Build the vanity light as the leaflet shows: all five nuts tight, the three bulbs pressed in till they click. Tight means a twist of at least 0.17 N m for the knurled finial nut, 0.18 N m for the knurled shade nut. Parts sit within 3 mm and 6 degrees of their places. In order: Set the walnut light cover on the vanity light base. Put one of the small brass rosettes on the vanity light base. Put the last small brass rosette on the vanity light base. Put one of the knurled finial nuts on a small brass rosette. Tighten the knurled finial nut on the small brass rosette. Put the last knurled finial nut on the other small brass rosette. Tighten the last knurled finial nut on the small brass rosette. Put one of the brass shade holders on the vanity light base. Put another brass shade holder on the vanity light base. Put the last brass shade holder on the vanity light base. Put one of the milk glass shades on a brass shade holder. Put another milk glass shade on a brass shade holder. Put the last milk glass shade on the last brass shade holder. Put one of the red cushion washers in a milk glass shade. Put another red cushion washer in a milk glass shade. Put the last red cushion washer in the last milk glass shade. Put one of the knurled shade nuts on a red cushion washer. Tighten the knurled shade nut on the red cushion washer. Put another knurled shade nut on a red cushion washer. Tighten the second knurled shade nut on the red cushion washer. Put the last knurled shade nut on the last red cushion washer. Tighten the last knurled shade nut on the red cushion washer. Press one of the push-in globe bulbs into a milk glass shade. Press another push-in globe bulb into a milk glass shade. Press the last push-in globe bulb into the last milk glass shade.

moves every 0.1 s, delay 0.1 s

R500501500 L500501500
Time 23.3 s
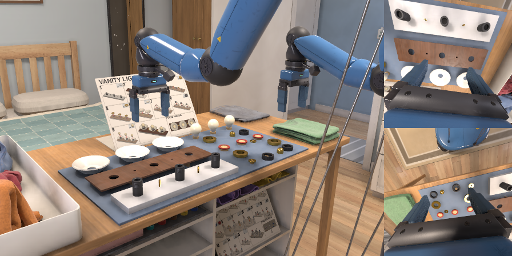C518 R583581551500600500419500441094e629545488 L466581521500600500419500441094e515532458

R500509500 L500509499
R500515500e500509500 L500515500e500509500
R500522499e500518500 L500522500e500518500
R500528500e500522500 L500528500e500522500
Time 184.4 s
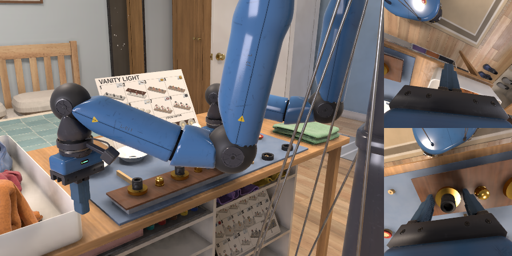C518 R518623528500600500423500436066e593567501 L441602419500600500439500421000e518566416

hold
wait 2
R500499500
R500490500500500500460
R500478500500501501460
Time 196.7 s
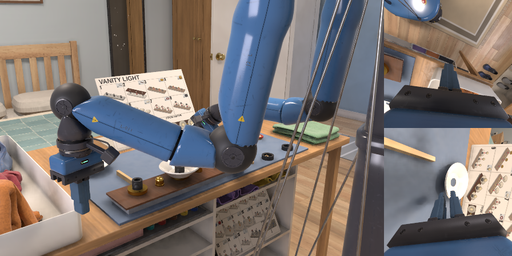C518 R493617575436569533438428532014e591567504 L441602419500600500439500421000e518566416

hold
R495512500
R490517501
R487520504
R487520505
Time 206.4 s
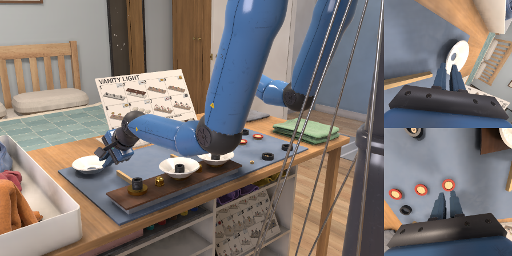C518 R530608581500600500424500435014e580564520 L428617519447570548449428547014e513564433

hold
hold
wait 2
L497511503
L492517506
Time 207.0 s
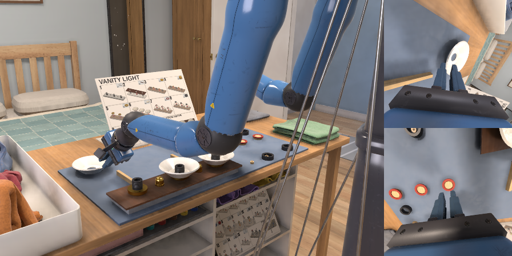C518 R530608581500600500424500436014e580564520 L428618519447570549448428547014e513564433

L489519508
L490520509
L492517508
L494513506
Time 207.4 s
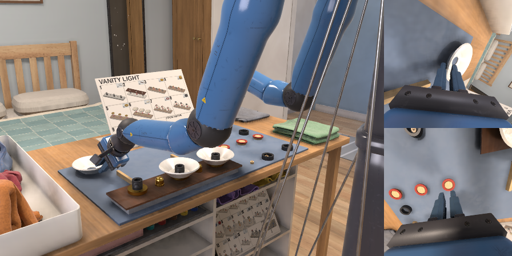C518 R530608581500600500424500436014e580564520 L424623522447570549448428547014e508562438

hold
L500506500
hold
L500506500500500500486
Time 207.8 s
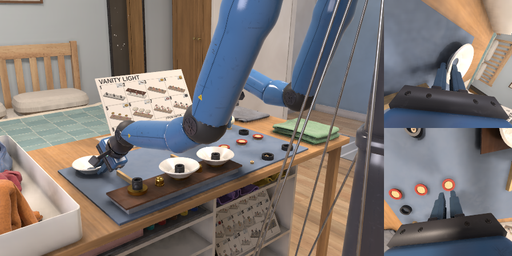C518 R530608581500600500424500436014e580564520 L422625524447570549448428547014e506560440

hold
hold
hold
hold
hold
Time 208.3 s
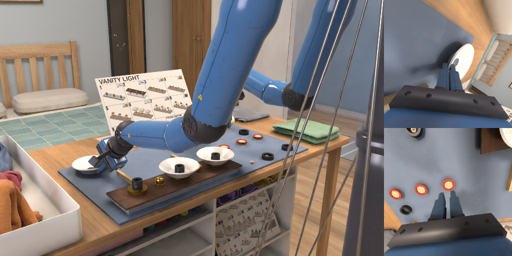C518 R530608581500600500424500436014e580564520 L422625524447570548448428547006e506560440

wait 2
L502502497
L506499493
L513496485
L521493477500500501500
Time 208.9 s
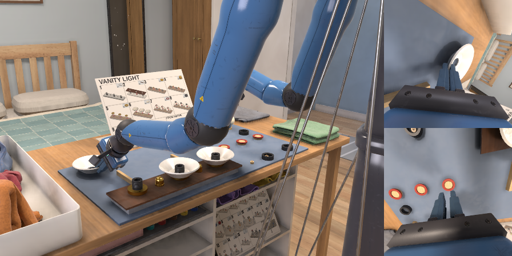C518 R530608581500600500424500436014e580564520 L424624522447570548448429547005e507561438

L528491468
L534488462
L536487459
L536487459
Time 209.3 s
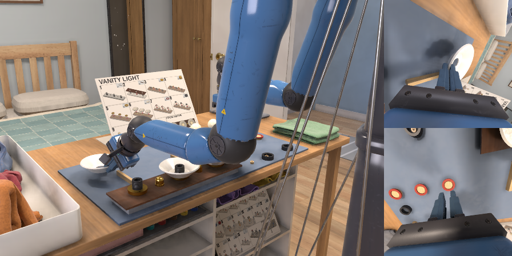C518 R530608581500600500424500436014e580564520 L436617509447570548449428547005e521566423

L536487459
L536488459
L534489461
L531490465
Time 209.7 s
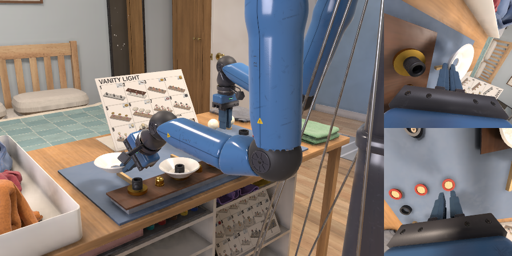C518 R530608581500600500424500436014e580564520 L452609491447570548449428547005e539566405

L525493472
L519496478
L512500485
L507502491
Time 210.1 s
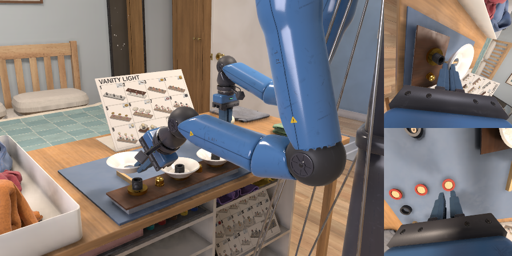C518 R530608581500600500424500436014e580564520 L464603477447570548449428547005e552561393

L503504496
hold
hold
hold
hold
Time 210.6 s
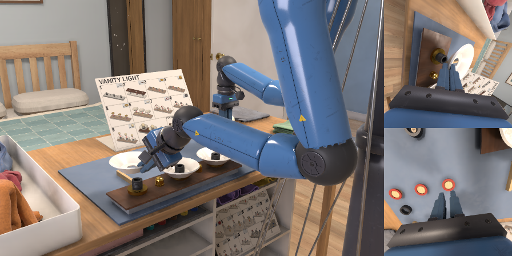C518 R530608581500600500424500436014e580564520 L465602475447570548449428547005e554560391

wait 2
L504511497
L508516494
L509519492
L507521493
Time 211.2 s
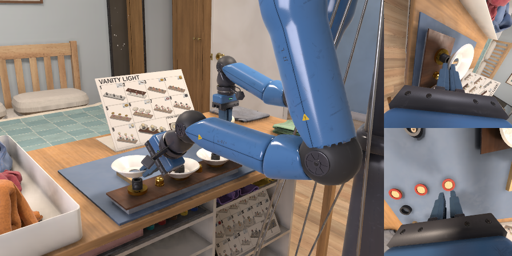C518 R530608581500600500424500436014e580564520 L468605473447570548449428547005e555560390

L504519496
L502514499
L500510500
L500507500
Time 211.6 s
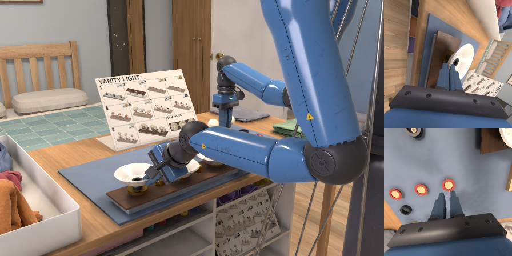C518 R530608581500600500424500436014e580564520 L469610472447570548449428547005e557559388

hold
hold
L500511500
L500516500
L500516500
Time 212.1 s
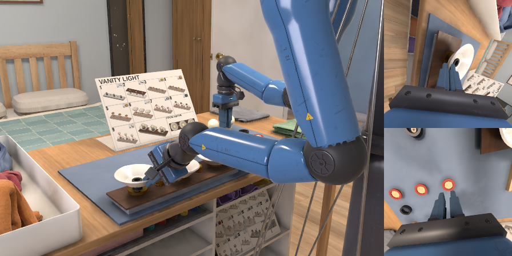C518 R530608581500600500424500436014e580564520 L469611472447570548449428547005e556559388

L500515500
L500511500
hold
L501506499
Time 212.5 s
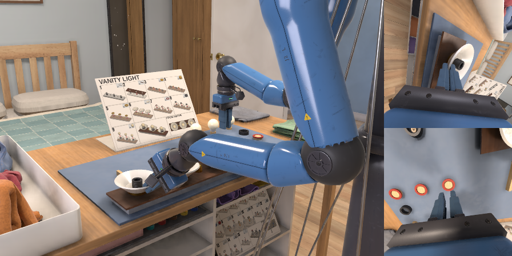C518 R530608581500600500424500436014e580564520 L469615472447570548449428547005e556559389

hold
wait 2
L500506500500500500515
L500506500500500500509
hold
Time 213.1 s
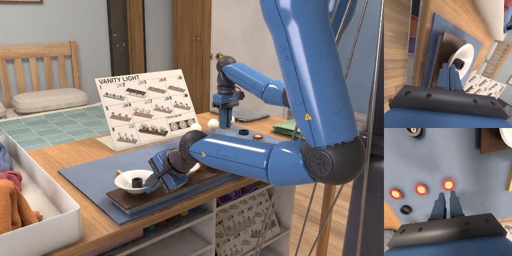C518 R530608581500600500424500436014e580564520 L469615472447569548449428547005e556559389

hold
hold
hold
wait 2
R499512500500500500540 L504501496
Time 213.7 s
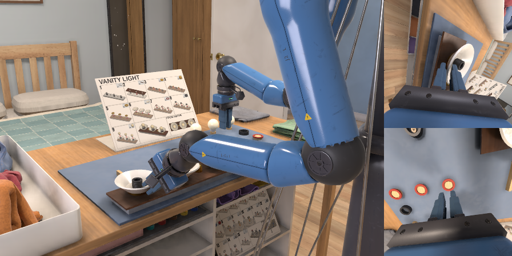C518 R530608581500600500424500436014e580564520 L469615472447569548449428547014e556559389

R499520500500500500540 L508496493
R500529500500500500540 L511490489499497499500
R500534500500500500540 L513486486498494497500
R500529500500500500531 L508488486497490496500
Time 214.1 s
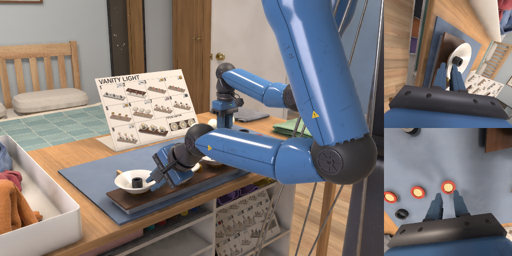C518 R530614581500600500424500436028e580564519 L472611469446570547447429546014e559557385

R500520500 L500493487496486495500
R500512500 L489498483495482492500
R500508500 L481503475495476490500
L473505464495467485500
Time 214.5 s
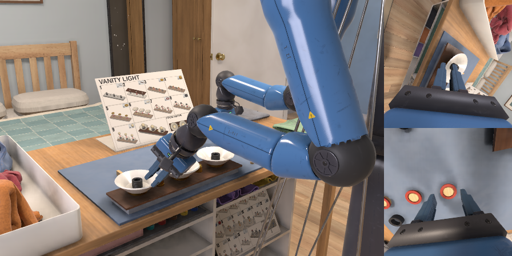C518 R530621581501600500424500436059e580564519 L471605461445579528430438535014e557557383

L468504455495460481500
L466503452498456478500
L466503452501455477500
L466502454505455478500
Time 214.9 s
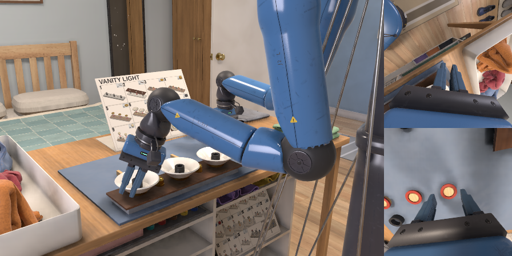C518 R530621581500600500424500436059e580564519 L458604441464593496408464485014e550564402

L467501457508456480500
L471501463509462484500
R500505499 L477501471508469488500
L484502480506480493500
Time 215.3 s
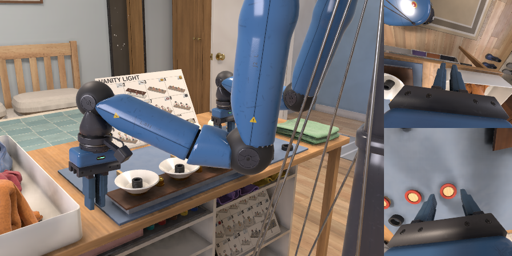C518 R530621581500600500424500436059e580564519 L444602424495600496429494430014e526567416

L490504488503491497500
L495505494
hold
L500506500500500500500
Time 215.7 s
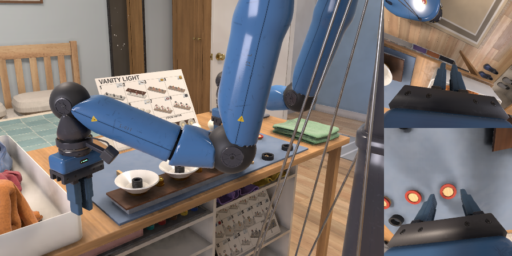C518 R530621581500600500424500436059e580564519 L441601419500600500438500421014e517566416

hold
hold
hold
R500513499
R500519499
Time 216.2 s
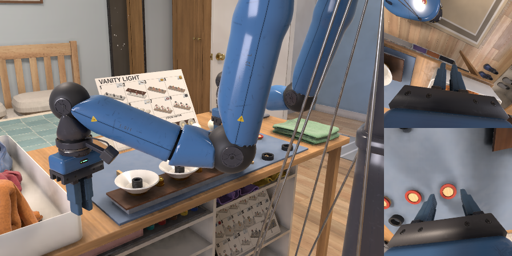C518 R530621581500600500424500436059e580564519 L441602419500600500438500421014e517566416

R500520499
R500517499
hold
R501507499
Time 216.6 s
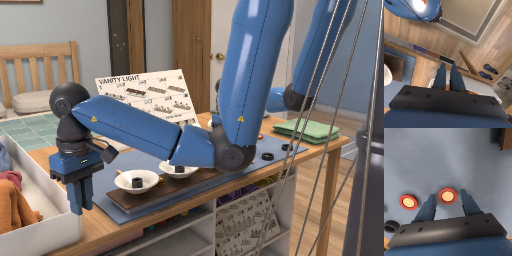C518 R530627580501600500424500436059e580564519 L441602419500600500438500421014e517566416

R501506500500500500460
R500506500500500500460
R500506500500500500460
R500506500500500500460
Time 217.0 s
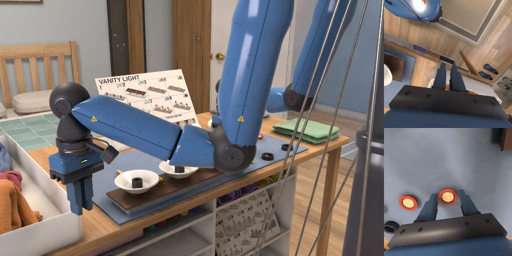C518 R530627580501600500424500436046e580564519 L441602419500600500438500421014e517566416

R500505500500500500490
R500505500500500500490
R500506500500500500490
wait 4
R500498500
R500489500
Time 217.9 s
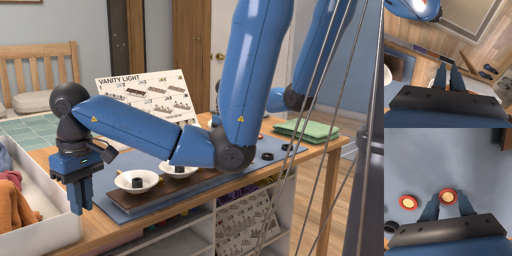C518 R530627580501600500424500436044e580564519 L441602419500600500438500421014e517566416

R498478497
R494471492
R486476482500500500500
R479485472
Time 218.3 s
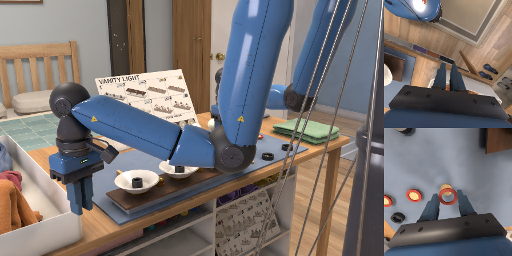C518 R529618579500600500423500436044e580564518 L441602419500600500438500421014e517566416

R472495464
R467502458
R464504454
R463504453
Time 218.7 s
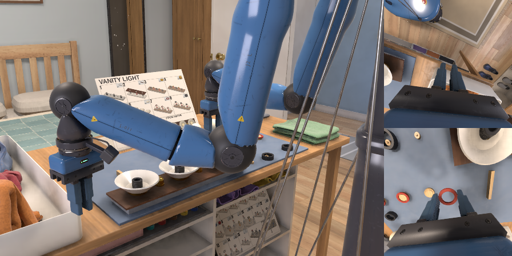C518 R518610566501600500423501436044e578564514 L441602419500600500438500421014e517566416

R462505453
R463505453
R462504452
R462504452
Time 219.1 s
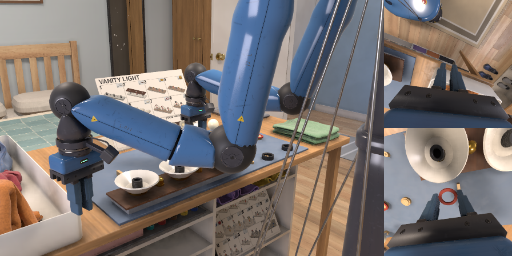C518 R500609542501600501423501436044e572563511 L441602419500600500438500421014e517566416

R462504453
R462504453
R462504453
R462504452
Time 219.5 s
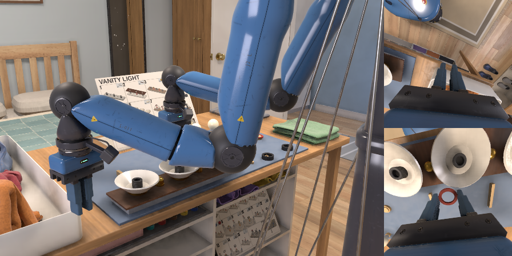C518 R483608521501600500424501436044e561560507 L441602419500600500438500421014e517566416

R462504453
R463504454
R467504459
R472504464
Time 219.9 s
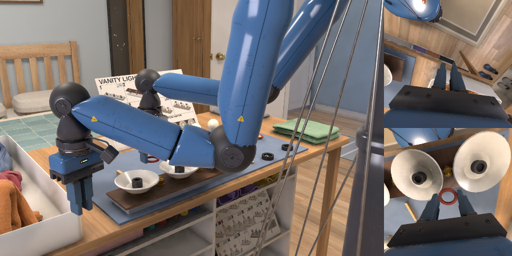C518 R466608500501600500423501436044e546552500 L441602419500600500438500421014e517566416

R478505472
R483506480
R490509488
R496512495
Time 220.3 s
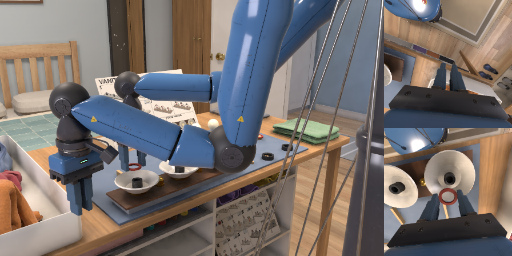C518 R456608487501600500424501436044e535544495 L441602419500600500438500421014e517566416

R499511499
hold
hold
hold
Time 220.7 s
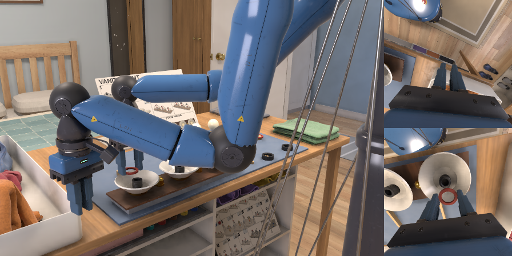C518 R455609486500600500424500436044e534543494 L441602419500600500438500421014e517566416

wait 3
R505508494
R511509489
R513511487
R512513488
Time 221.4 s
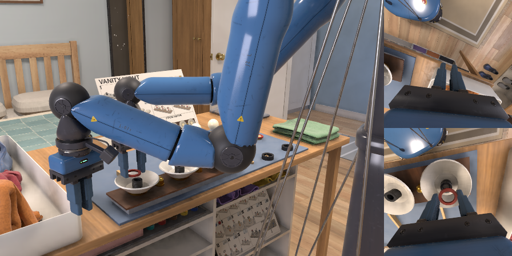C518 R457610483500600500424500436044e536545493 L441602419500600500438500421014e517566416

R507515493
R502514497
R500510499
hold
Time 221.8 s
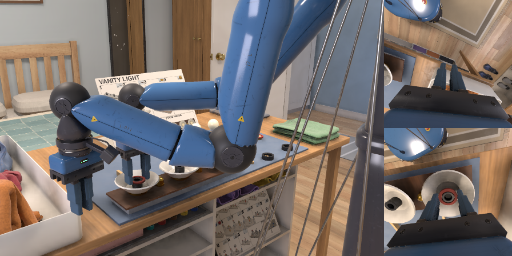C518 R461614480500600500424500436044e539547492 L441602419500600500438500421014e517566416

R500506500
hold
R500506500
R500509500
R500512500
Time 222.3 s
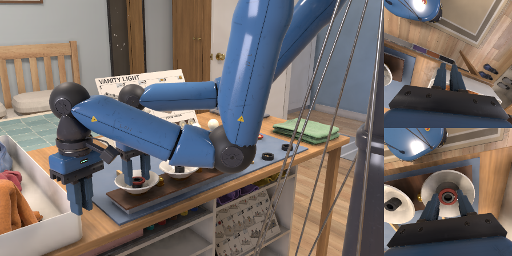C518 R460614480500600500424500436044e539547492 L441602419500600500438500421014e517566416

R500513500
R500512500
hold
R501507500
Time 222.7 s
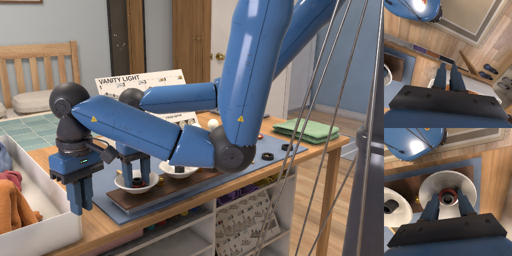C518 R460617480500600500424500436044e538546492 L441602419500600500438500421014e517566416

hold
R500506500
R500506500500500500515
R500506500500500500504
hold
R500505500
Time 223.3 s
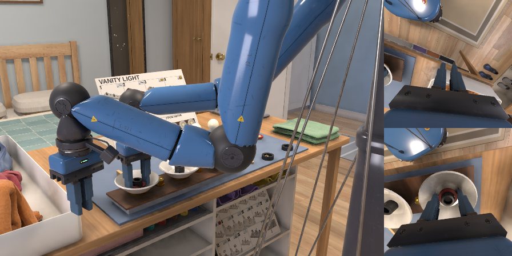C518 R460618480500600500424500436044e538546492 L441602419500600500438500421014e517566416

hold
hold
hold
hold
R500499500
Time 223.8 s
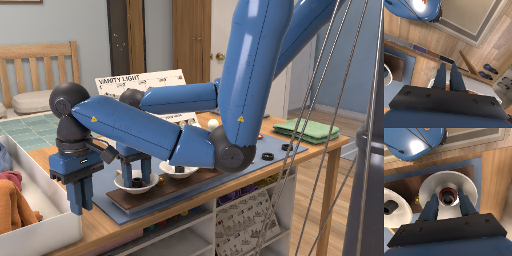C518 R460617480500600500424500436048e538546492 L441602419500600500438500421014e517566416

R501490501500500500511
R504480505
R508474510
R516481520
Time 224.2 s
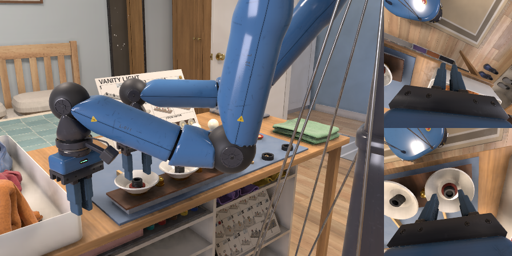C518 R461609481500600500424500436048e540548492 L441602419500600500438500421014e517566416

R523493530
R529503539
R533509544
R536511547
